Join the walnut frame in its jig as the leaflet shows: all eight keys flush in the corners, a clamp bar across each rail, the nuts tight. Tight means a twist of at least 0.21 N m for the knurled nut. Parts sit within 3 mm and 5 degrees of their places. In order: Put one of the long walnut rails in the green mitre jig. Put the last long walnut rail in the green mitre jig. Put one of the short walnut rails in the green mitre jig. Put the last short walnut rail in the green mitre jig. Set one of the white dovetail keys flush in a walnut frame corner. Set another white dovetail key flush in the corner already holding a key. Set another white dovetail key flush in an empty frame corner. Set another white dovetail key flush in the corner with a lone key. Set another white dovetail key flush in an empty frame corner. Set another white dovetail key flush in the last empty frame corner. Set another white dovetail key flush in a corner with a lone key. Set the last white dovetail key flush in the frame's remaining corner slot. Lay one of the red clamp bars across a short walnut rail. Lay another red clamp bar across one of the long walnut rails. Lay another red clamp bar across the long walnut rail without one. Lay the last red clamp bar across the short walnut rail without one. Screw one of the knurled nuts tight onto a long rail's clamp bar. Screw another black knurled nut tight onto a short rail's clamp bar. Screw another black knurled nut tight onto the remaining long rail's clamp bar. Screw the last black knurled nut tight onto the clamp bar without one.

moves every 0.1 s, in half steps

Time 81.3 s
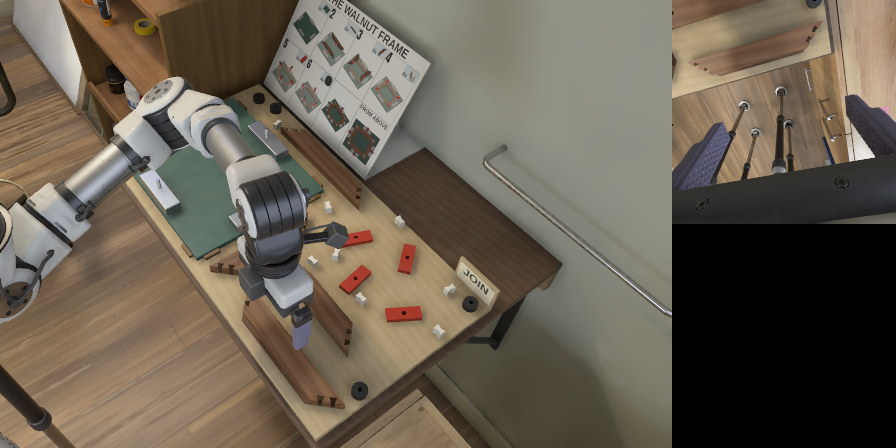C551 R488687359501600500558499418110e444661432

hold
B505500500
B518500500
B534500500
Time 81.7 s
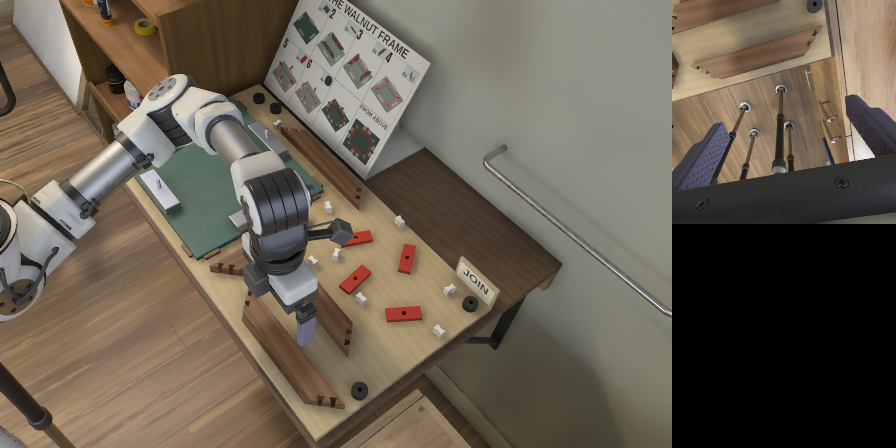C551 R491687361501600500558499418110e446661434

B544500500
B544500500
B534500500
B517500500
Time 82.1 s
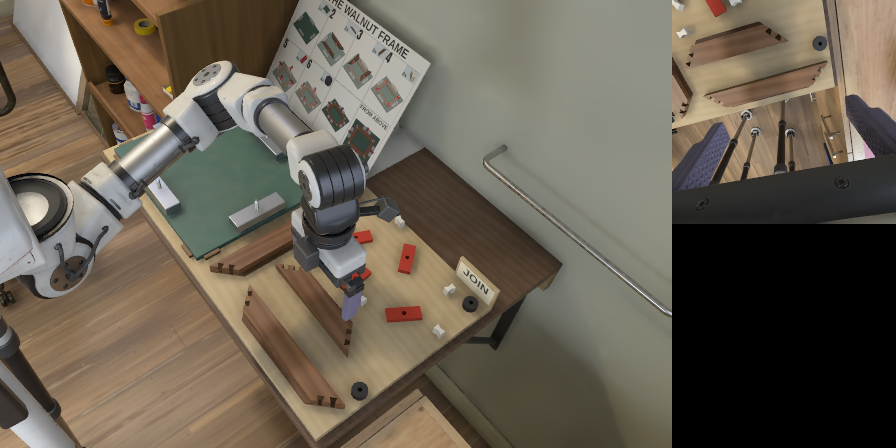C551 R505688371501600500558499418110e460661444

hold
hold
hold
hold
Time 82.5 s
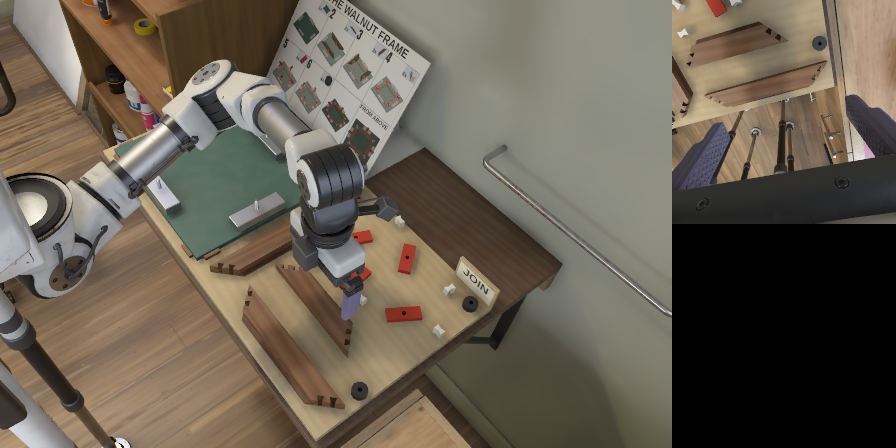C551 R504687371501600500558499418110e461661444

hold
hold
hold
R499500496500480500500e484466499
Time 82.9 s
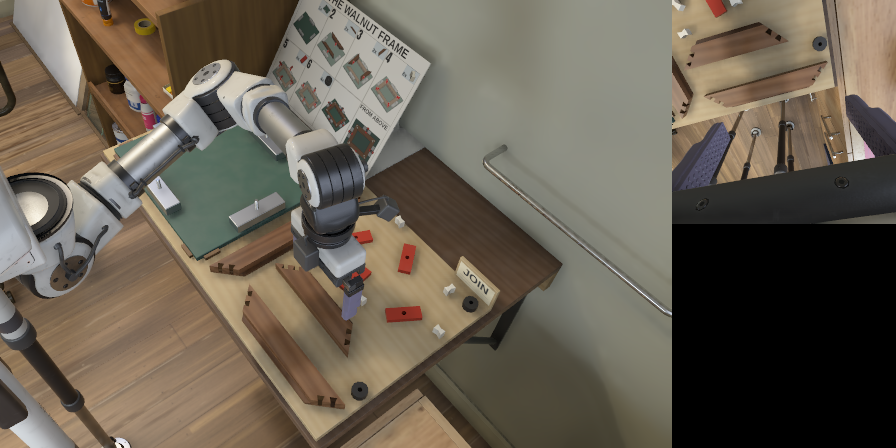C551 R505687371501600500559499419110e461661444

R497502489500454500460e476446497
R495506482500428500460e480448492
R494514477500412500460
R495526475500402500500e493470489
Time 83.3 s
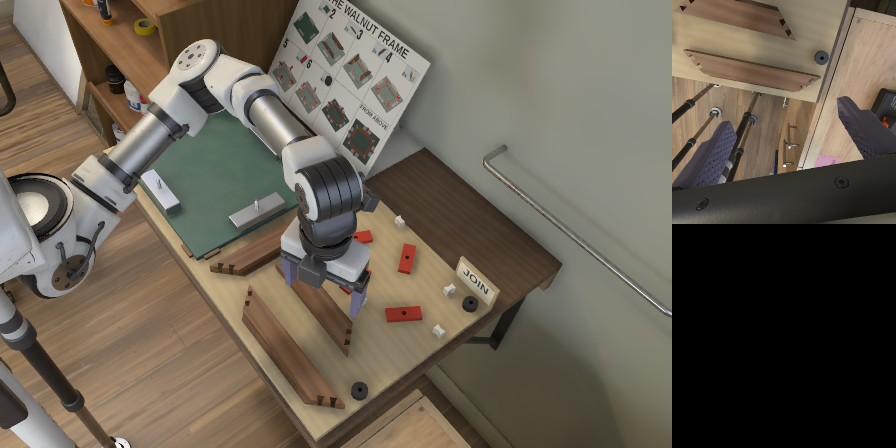C551 R504690367501600500592499461089e457651443

R493538475500400500466e506498494
R493558475500402500500e514514496
R495580475498406499500e521536500
R494602477498416499500e520538502
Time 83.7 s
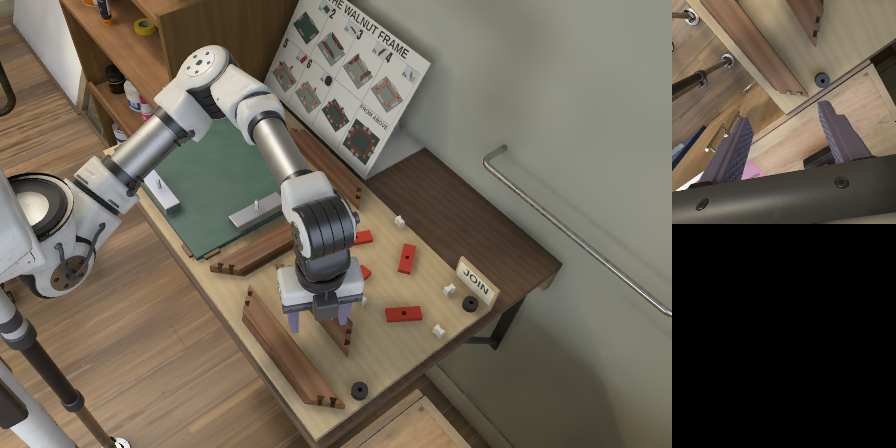C551 R502703362501600500596499529062e459653442

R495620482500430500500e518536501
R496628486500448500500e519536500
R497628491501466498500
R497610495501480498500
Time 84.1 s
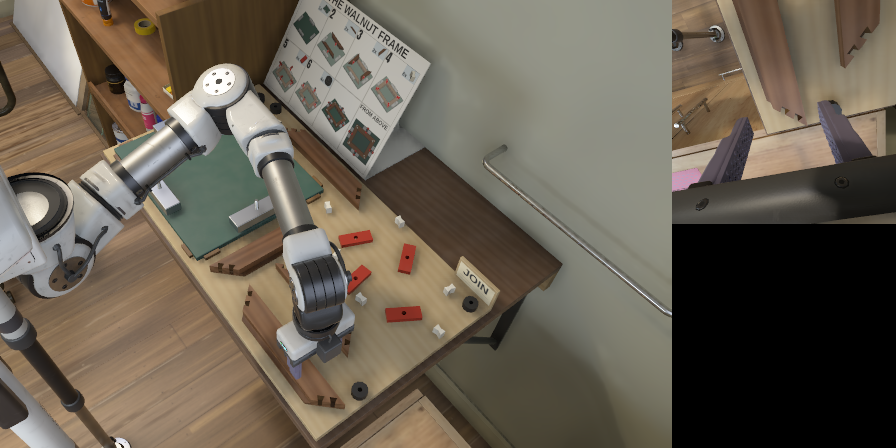C551 R502730359501600501580499560062e464661441

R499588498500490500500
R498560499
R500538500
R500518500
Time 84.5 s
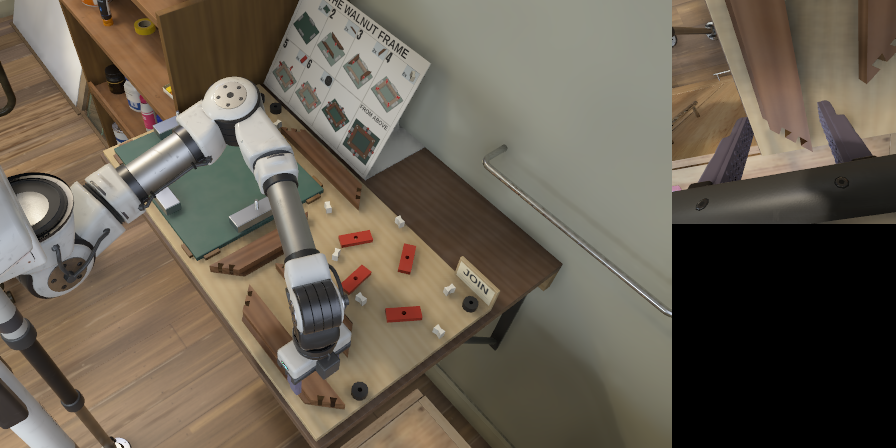C551 R502742359500600500579500562062e466667441

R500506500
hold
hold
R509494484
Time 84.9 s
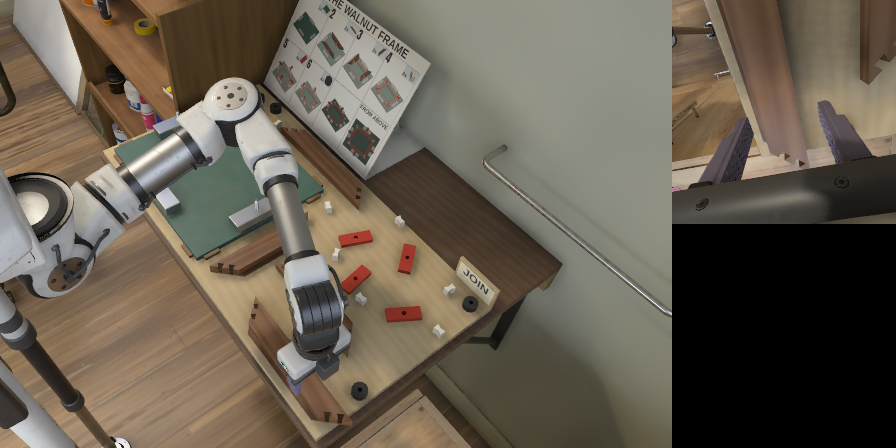C551 R502742359500600500579499562062e466667441

R516490467499502498500
R517496465
R511506476
R505508489
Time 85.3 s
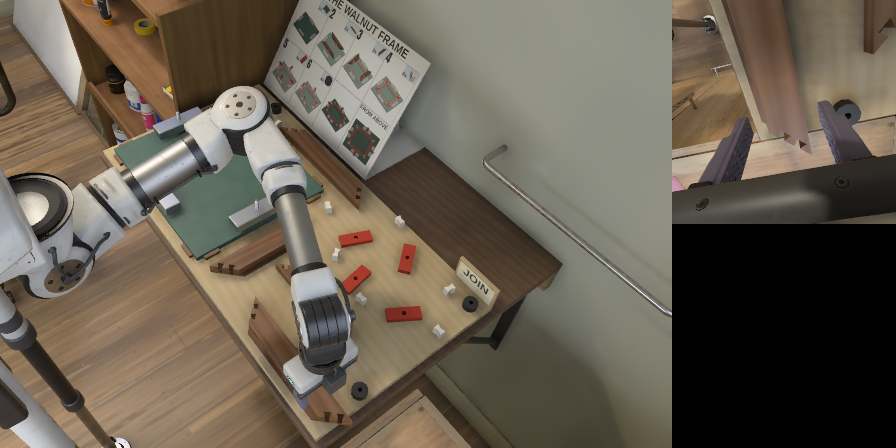C551 R505742352501600500579499561062e470667436

R501504496
hold
hold
R501516498
R501530498
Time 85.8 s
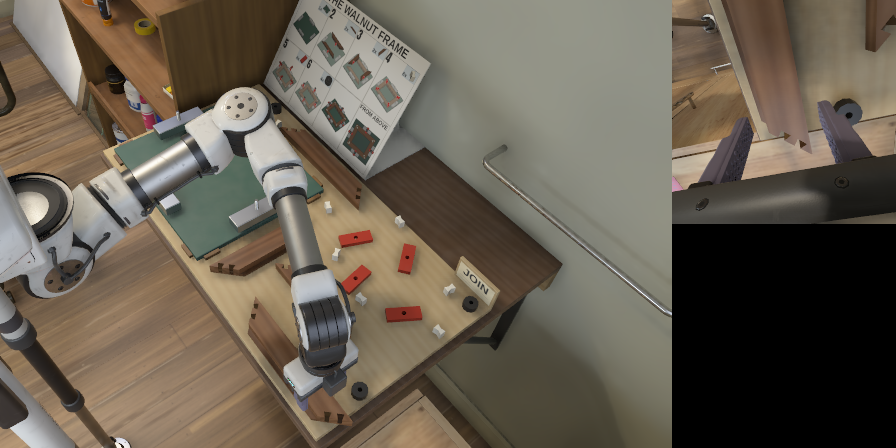C551 R505743352502600500579499561062e471668436

R499534498
R501528498
R500520500
R500514500
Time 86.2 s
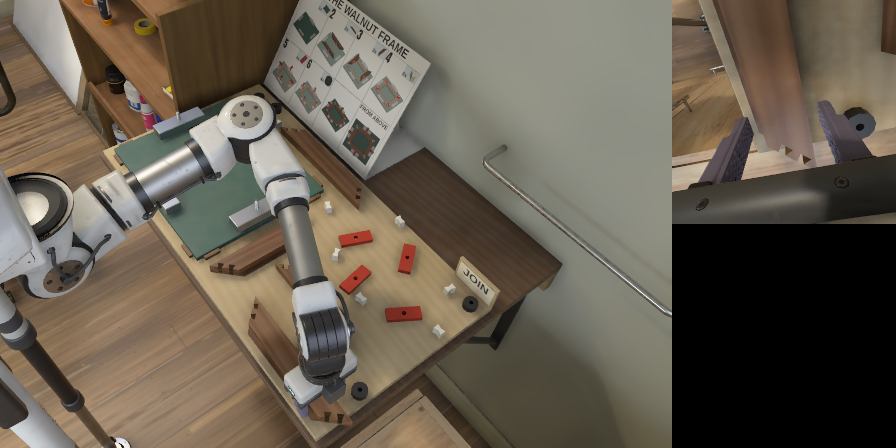C551 R505749352501600500579499561062e472671435

hold
hold
hold
R500500500500500500470
hold
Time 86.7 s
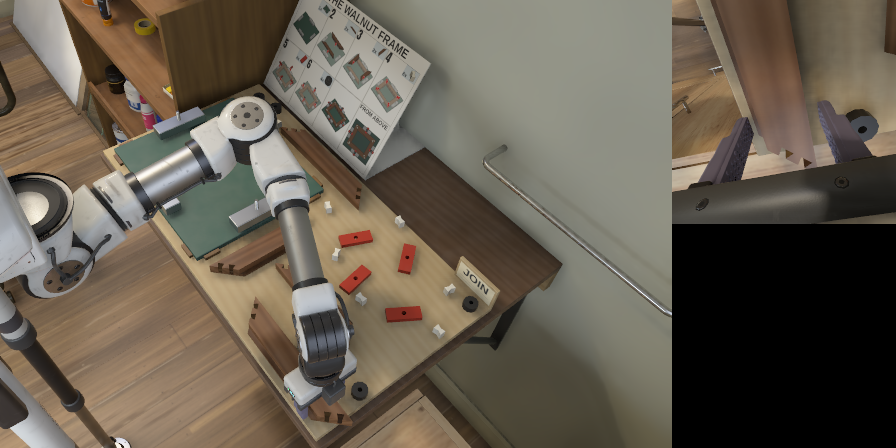C551 R505750352502600500579499561062e472672435

hold
hold
hold
hold
R500492500
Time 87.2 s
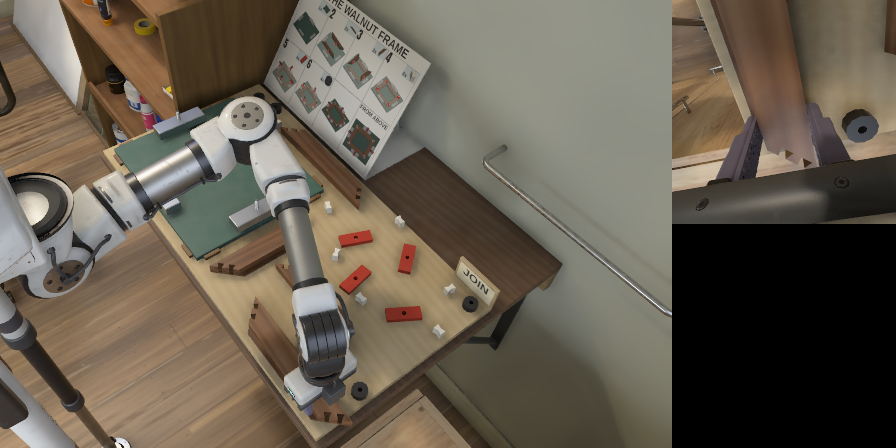C551 R505750352502600500579499561042e472672435

R500478500
R499464502
R499454502
R500458500
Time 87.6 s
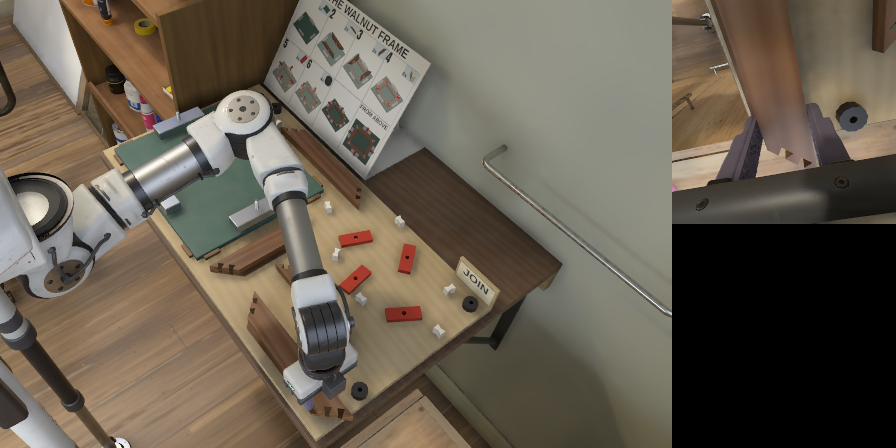C551 R505743352502600499579499561042e471668436

R501470498
R500484500
hold
R500498500
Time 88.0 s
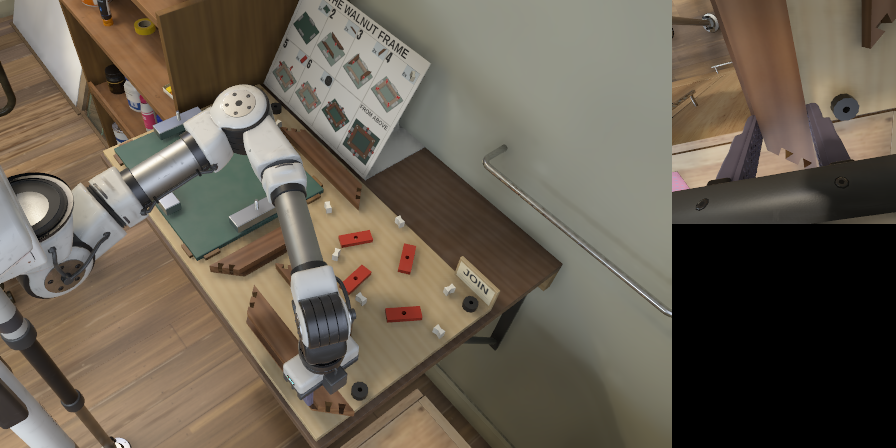C551 R505739352502600499579499561042e471666436

hold
hold
R496480511501500502500
R493460529
R486452567
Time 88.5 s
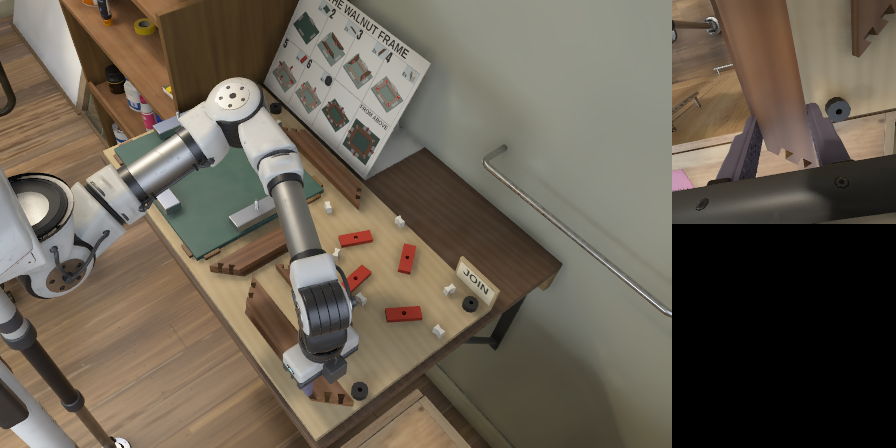C551 R504734356501600500579499561042e468664438

R477458604
R470472627
R468486630
R468496632
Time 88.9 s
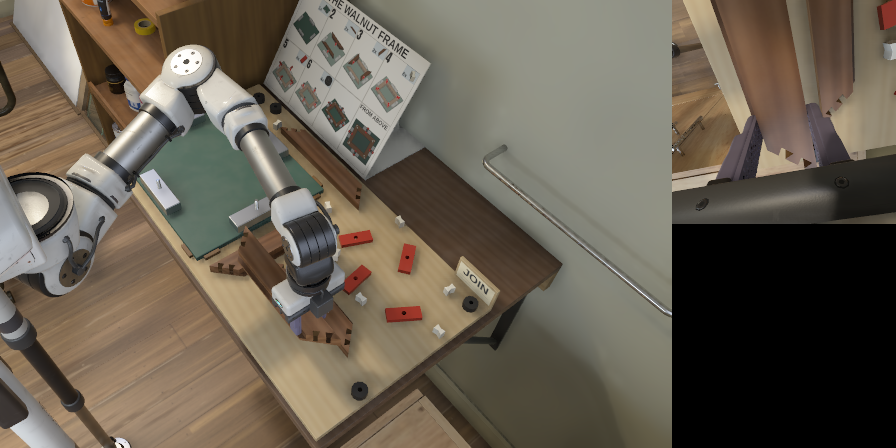C551 R498729382501600500579499561042e449662455

R470498633e386518565
R470500633
R470500633
R468500632
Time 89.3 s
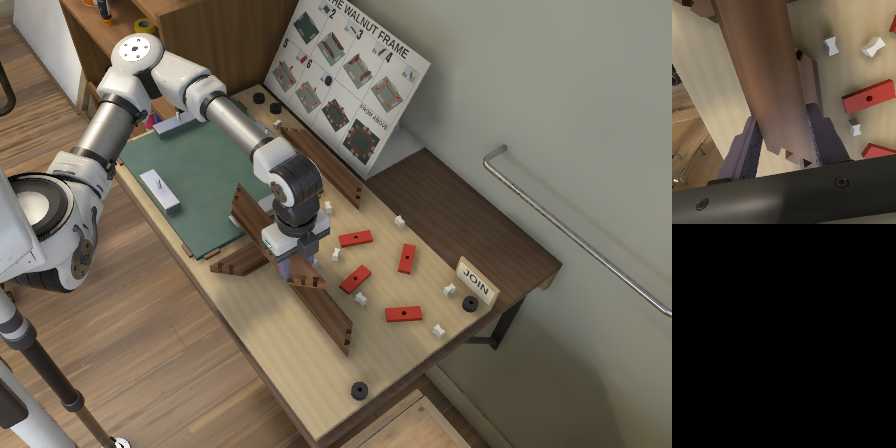C551 R492729410501600500579499561042e424666467

R468498632
R470498633
R470500633
R470500633
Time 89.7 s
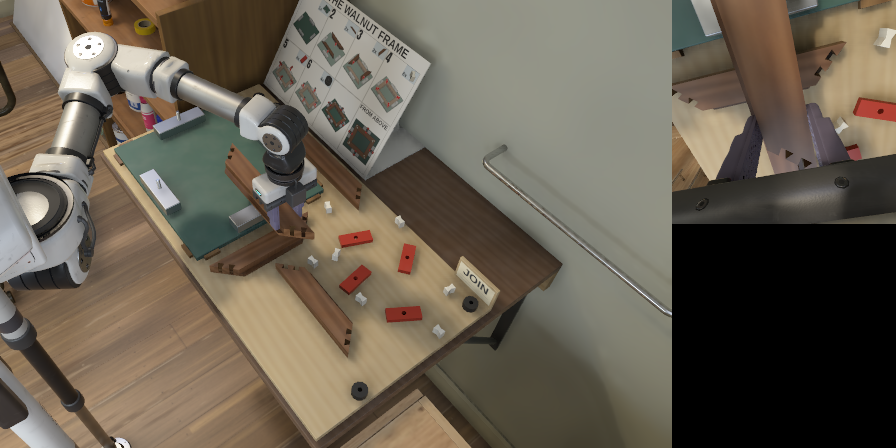C551 R486729438501600500579499561042e403669470

R470500633
R470502631
R470506631
R470516631
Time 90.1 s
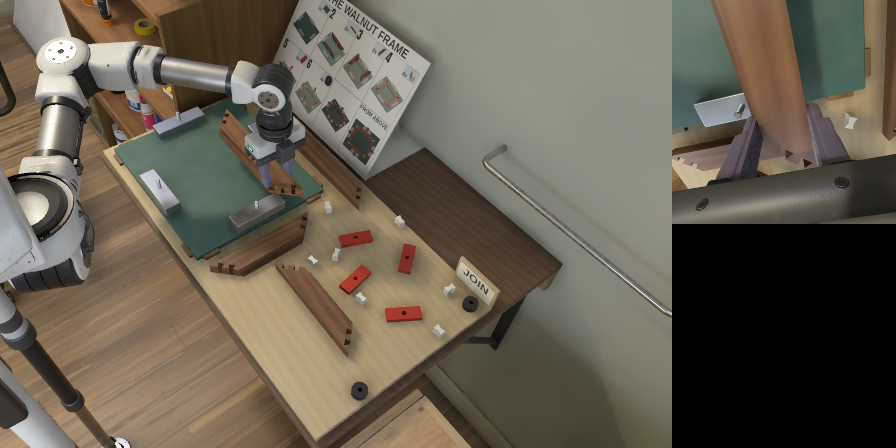C551 R480730466501600500579499561042e390672470

R470528625
R476546597
R486556565
R494550532
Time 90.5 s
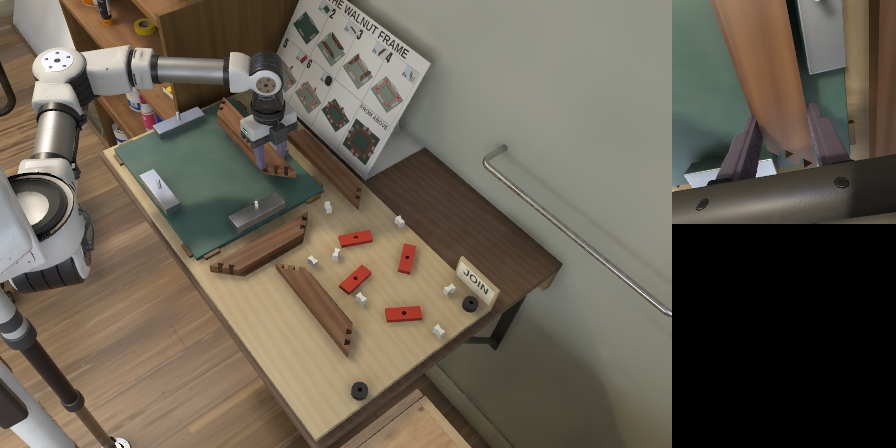C551 R476740484501600500579499561042e386677471

R499534510
R502516501502498501500
hold
hold
hold
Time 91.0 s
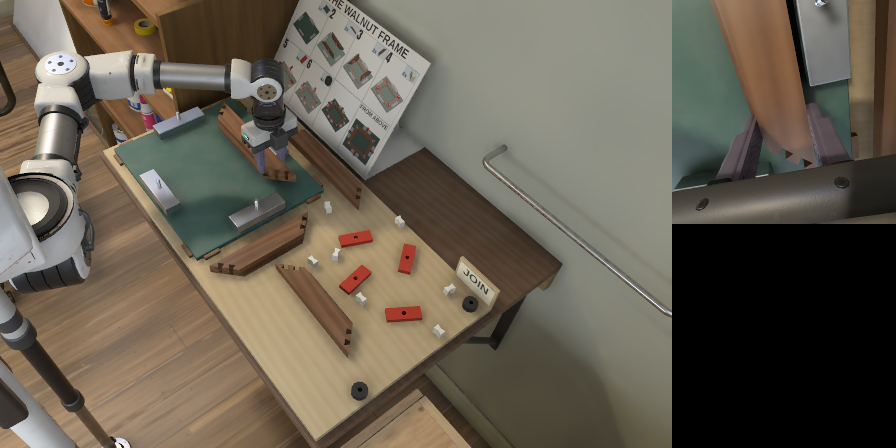C551 R476743485501600501579499562042e386680471

R504508499
R508516500
R510518503
R507512504
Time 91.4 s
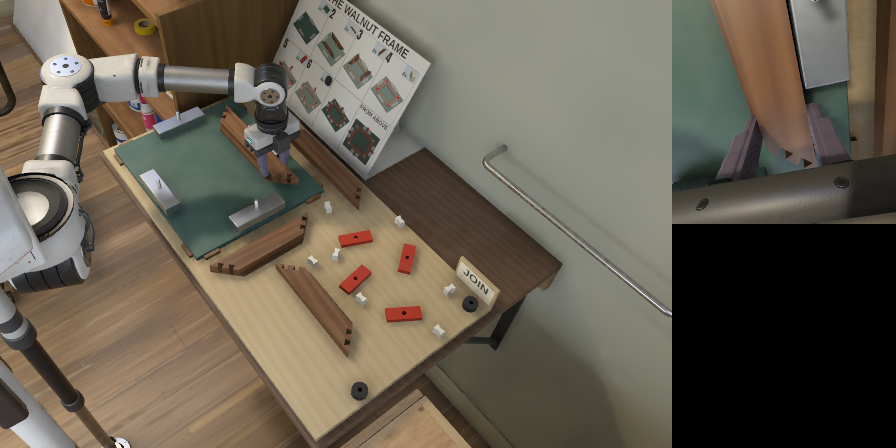C551 R478746485500600501579499562042e387681471

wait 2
R500500500
hold
R500500500500500500515
hold
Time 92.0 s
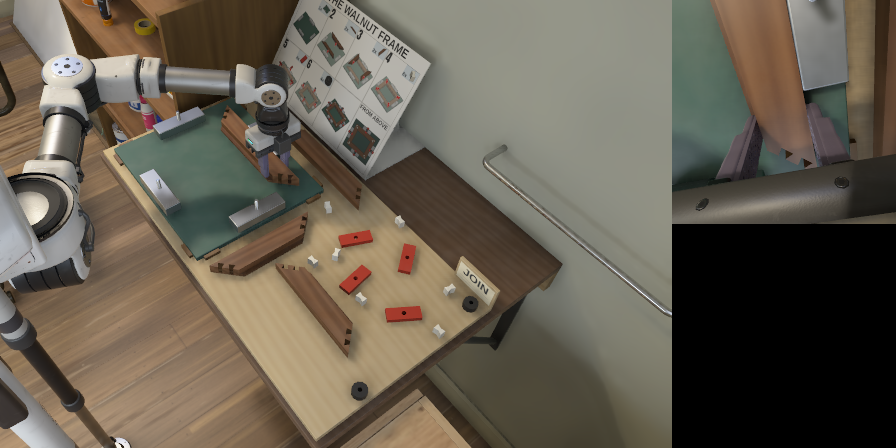C551 R478747485500600501579499562042e388681471

hold
hold
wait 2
R500498500
R500482500
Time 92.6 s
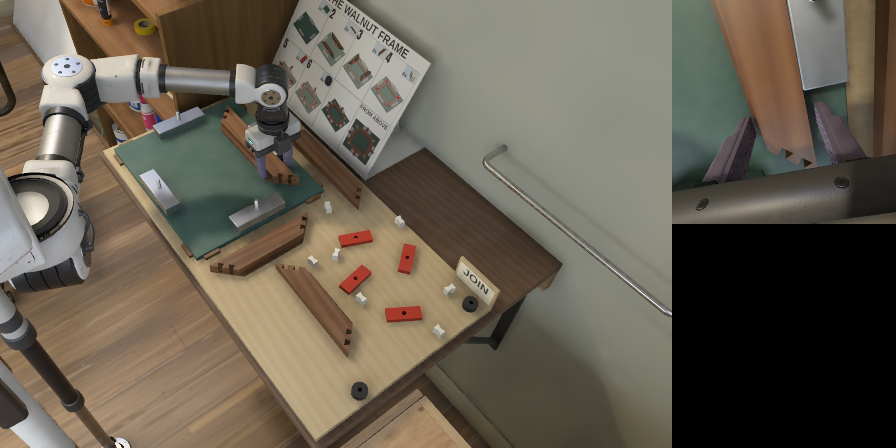C551 R478746485500600501579499562057e388681471

R503466505
R516458524
R532462545500500500505
R551476574
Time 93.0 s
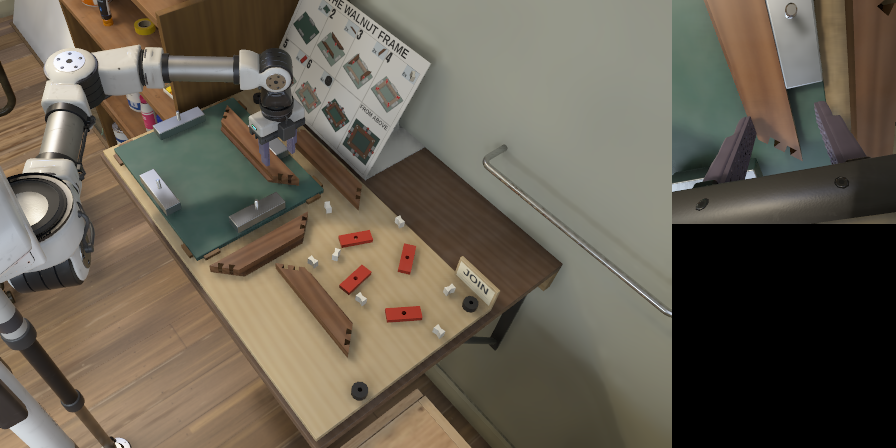C551 R481739490500600501579499562057e392678471

R560492590
R556506584
R546514568
R529518542
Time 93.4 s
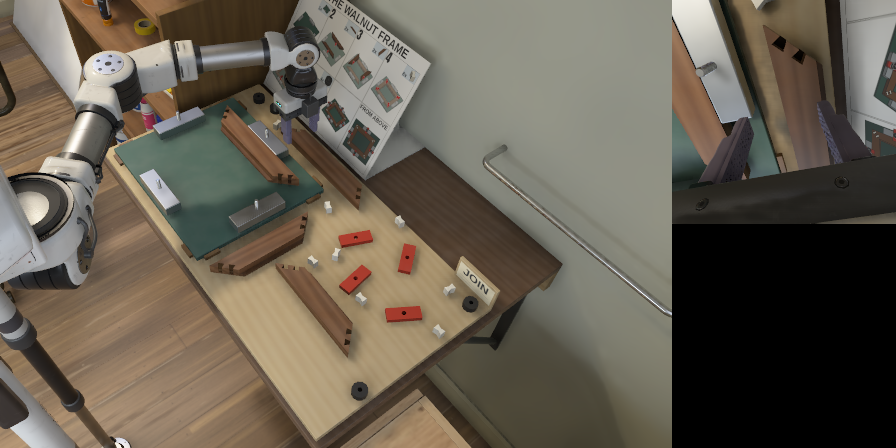C551 R492739507500600500579500562062e408680472

R514518521
R504512507
hold
hold
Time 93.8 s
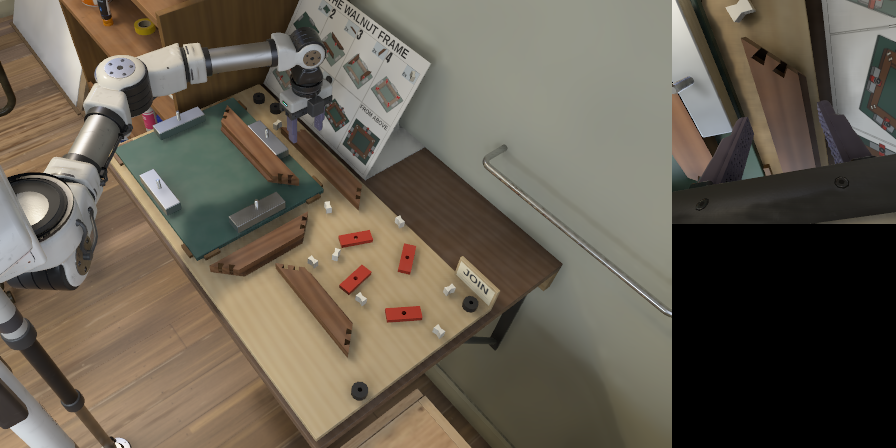C551 R494741509500600501579499562062e411681472

R500516500
R500532500
R500536500498500499500
R500530500
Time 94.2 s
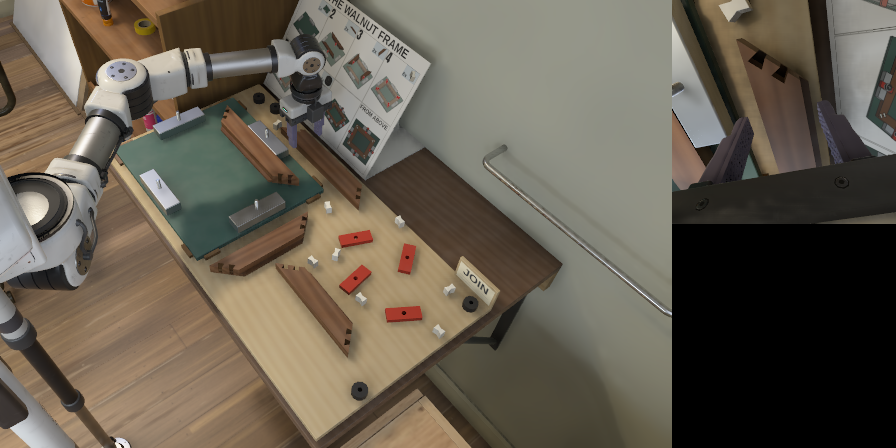C551 R494746509500600501579499562062e411684472

R500520500
R500512500
R500506500
hold
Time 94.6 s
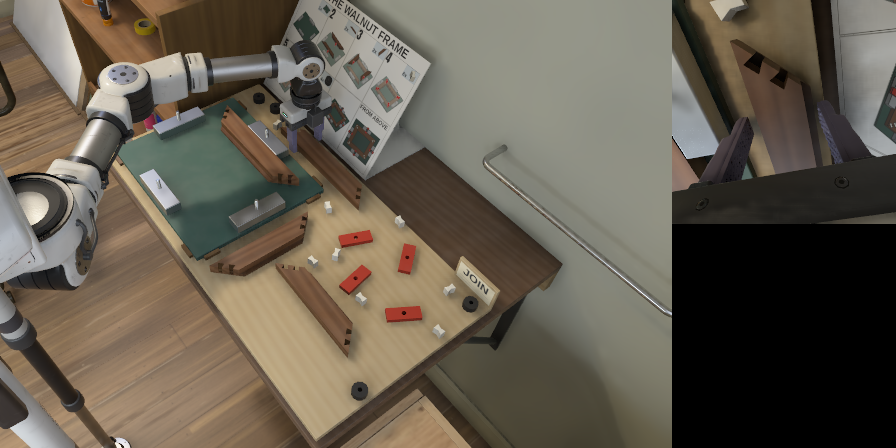C551 R494749509501600500579499562062e411685472

R500500500500500500470
hold
hold
hold
hold
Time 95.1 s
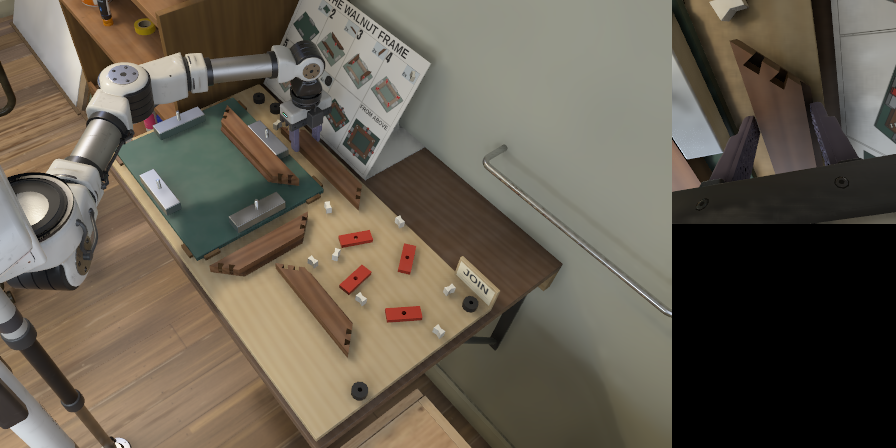C551 R494749509501600500579499562042e411685472

hold
R500498500
R500486500
R500470500
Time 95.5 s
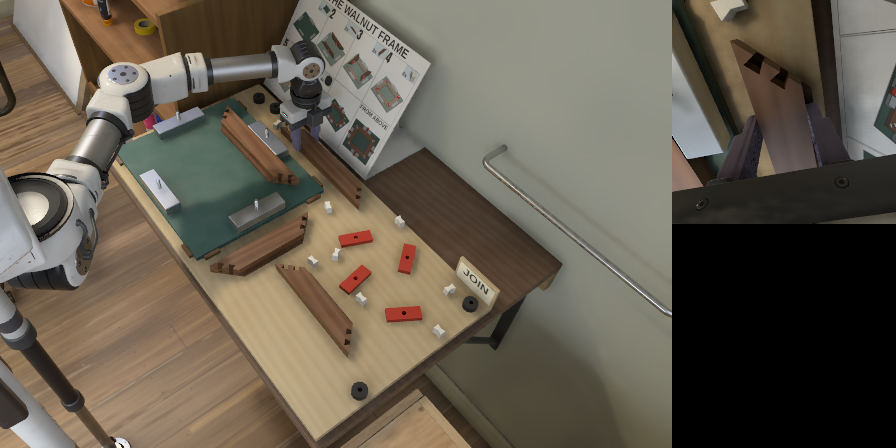C551 R494748509500600501579499562041e411685472

R500458500
R500452500
R500462500
R500476500
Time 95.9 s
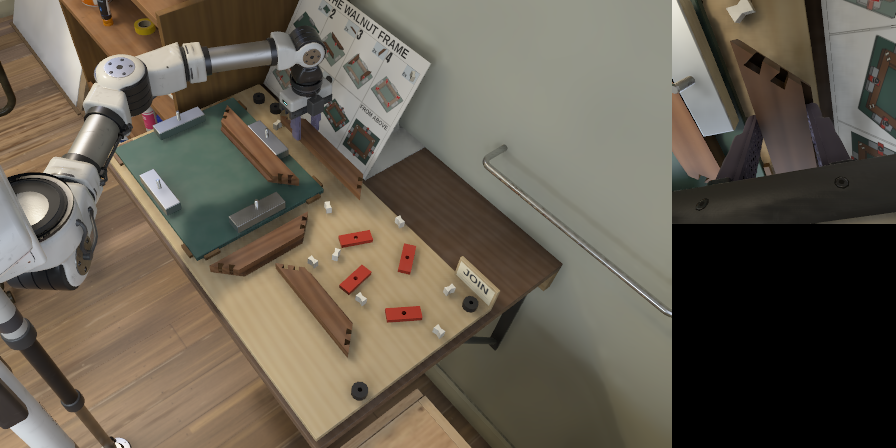C551 R494740509501600501579499562041e411680472

hold
hold
hold
R487480496
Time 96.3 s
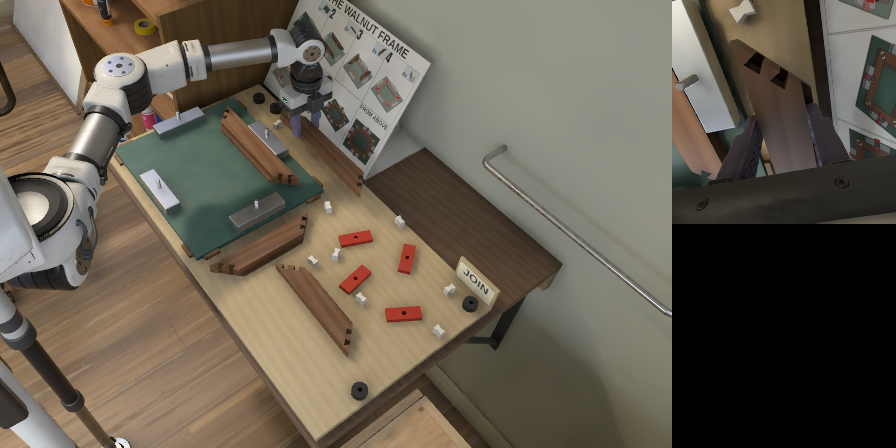C551 R494739509500600501579499562041e411680472

R466462489
R427456480
R390466469
R369478464e360492486
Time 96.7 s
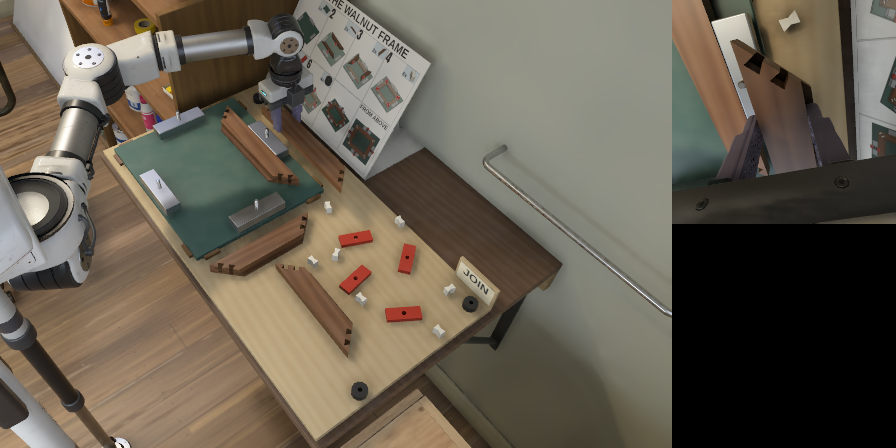C551 R480731506501600501579499561041e395675471

R365488463498500499500
R365496463
R365500463
R364500460
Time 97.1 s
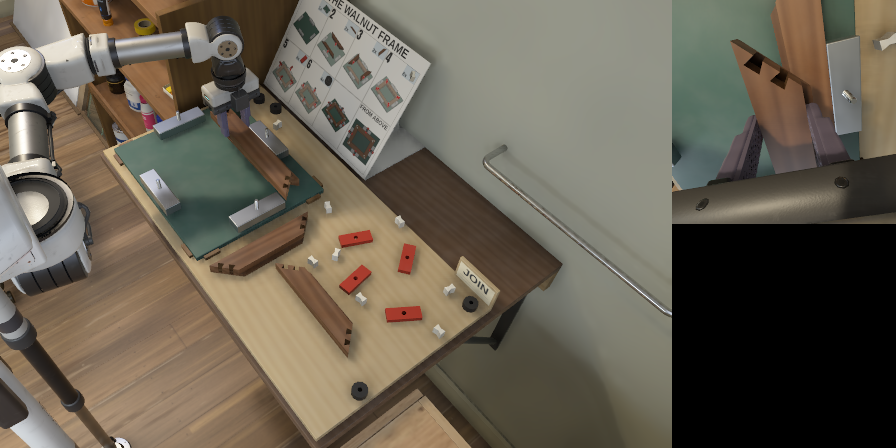C551 R452730499501600502579498561041e367675465

R364502460
R366510461
R371522465
R398540471
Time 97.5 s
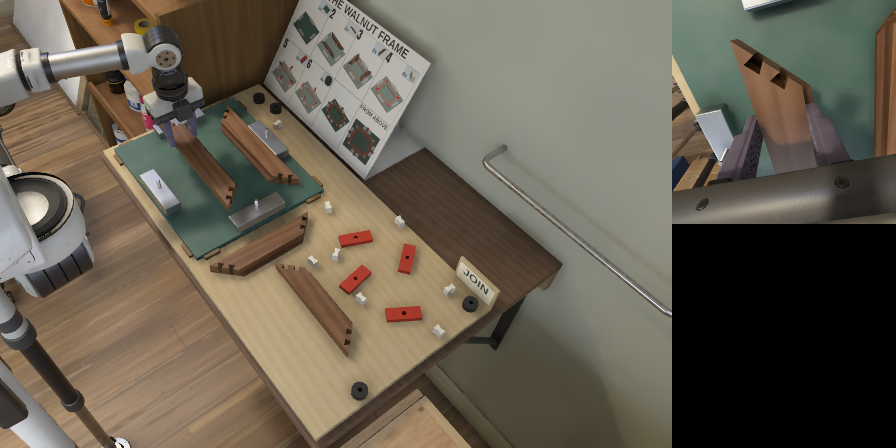C551 R424732491501600502579498561041e342676450

R429554478
R464550489
R487534496
R498516499
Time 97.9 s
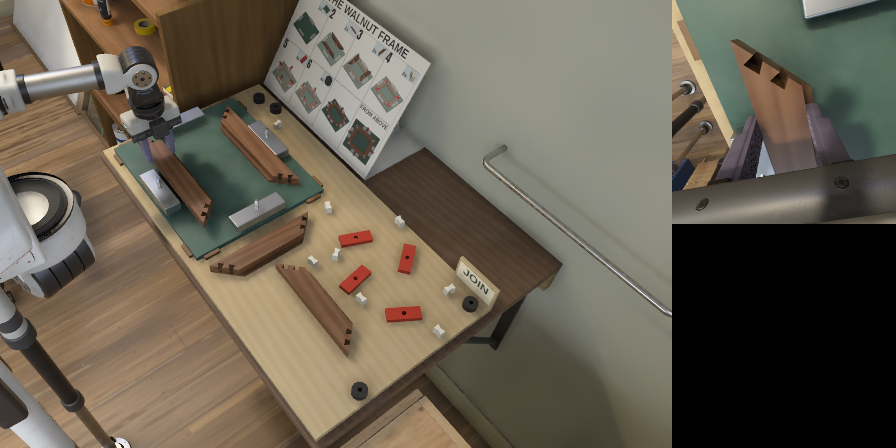C551 R415742488500600501579499561041e335680443

hold
hold
hold
R499510498501500498500
R495518494
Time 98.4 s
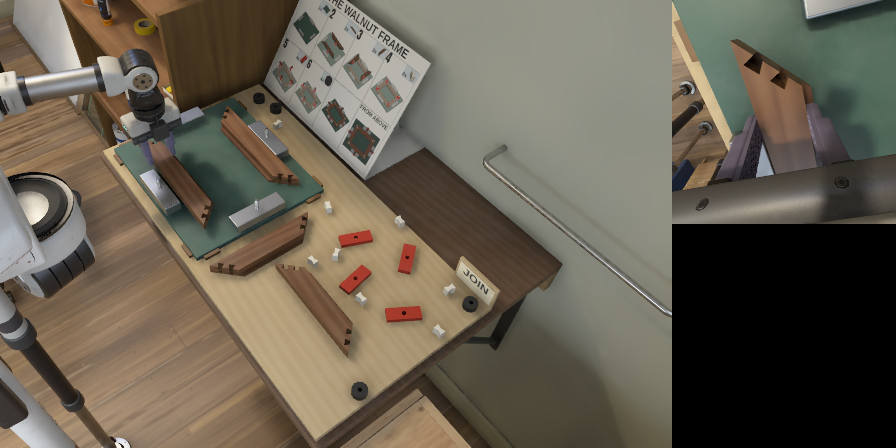C551 R414743488501600501579499561041e335681443

R494518494
R495512496
hold
hold
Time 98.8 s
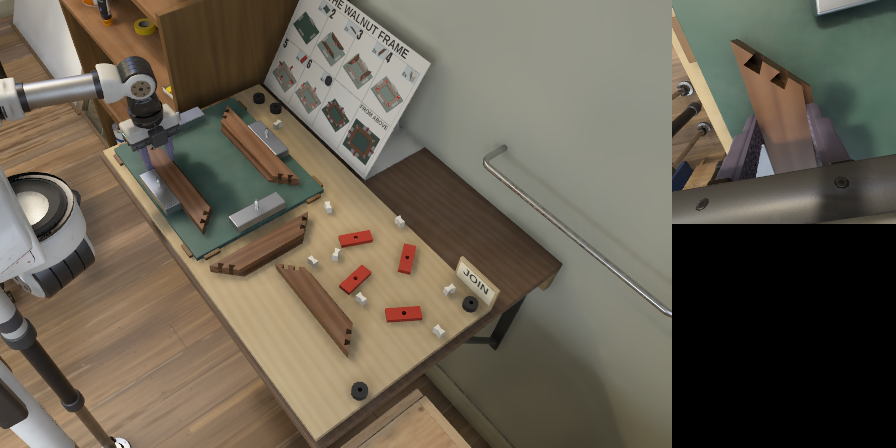C551 R413746488501600501579498562041e334683442

hold
R498500499500500500515
hold
hold
hold
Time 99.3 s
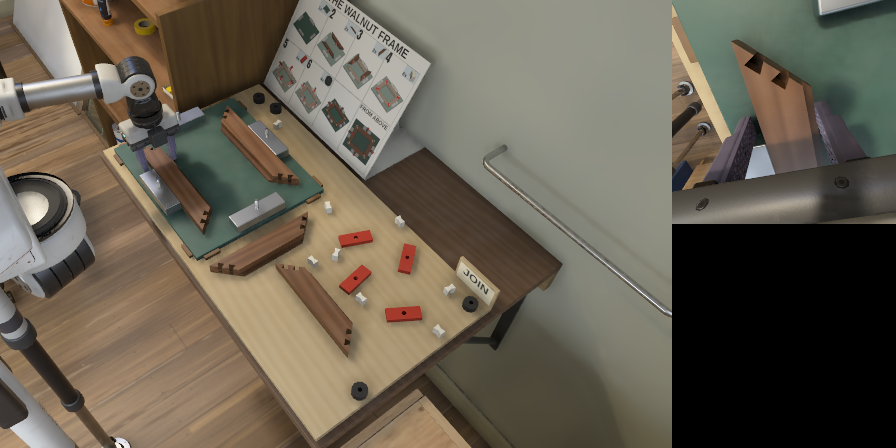C551 R413746488501600501579498562056e333683442

hold
hold
R502490501
R502470499
R512450487
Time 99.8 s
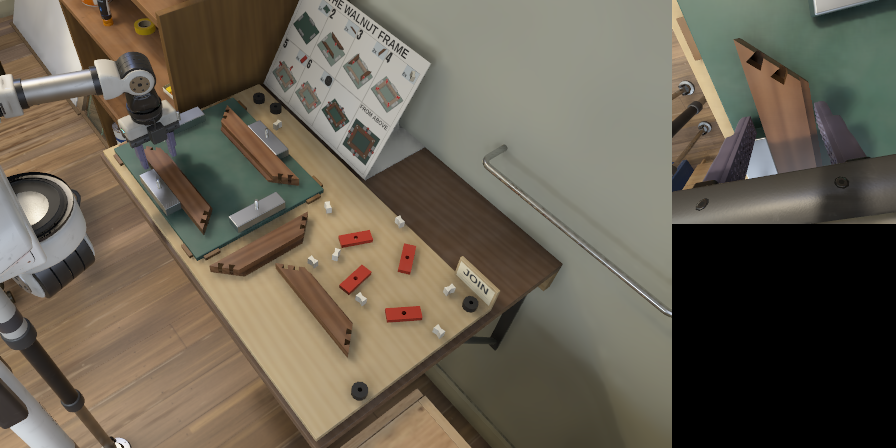C551 R414742487501600501579498562056e334681442

R533440466
R559444443
R580460424
R591478413499500502505e547482544
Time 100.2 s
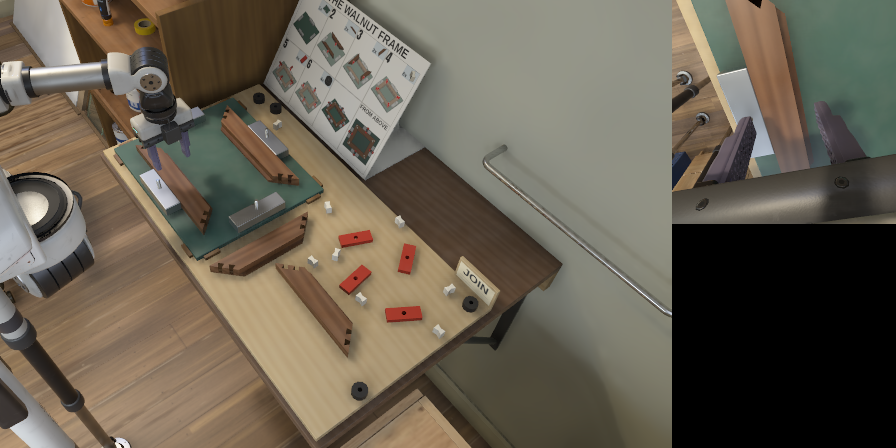C551 R427732474501600502579498562056e338675446

R595490410
R595496408
R595498408
R595500408499502498500
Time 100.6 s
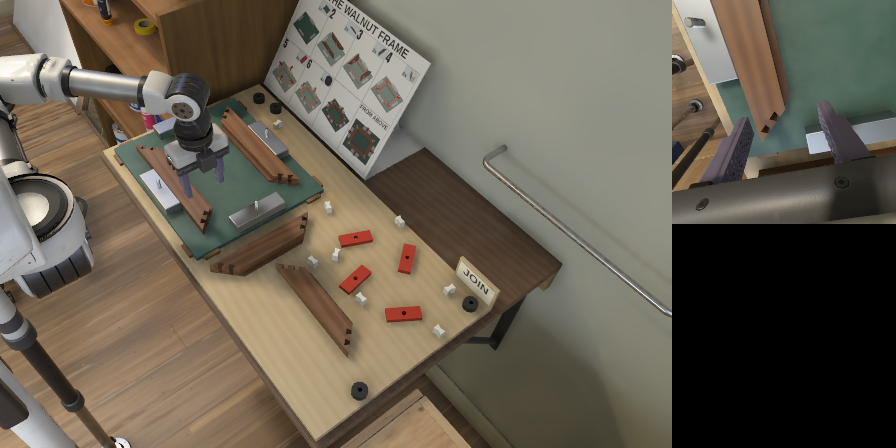C551 R446731455500600502579499561061e353671457

R595500410
R595500410
R593500407
R593500407
